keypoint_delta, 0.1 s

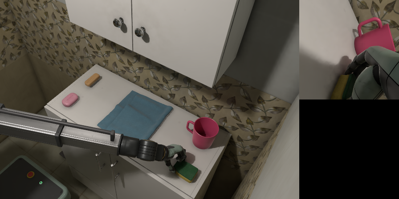R 148 1073 564, 41 87 -28, 57 0 82, 48, tips 15 14 125, 24 77 126, 6 78 126, -10 40 66. Camera 1098, 2 76 65, 100 -2 0

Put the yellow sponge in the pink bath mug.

R501494500512501519486501481t501516498i499492499m500491498r500500497
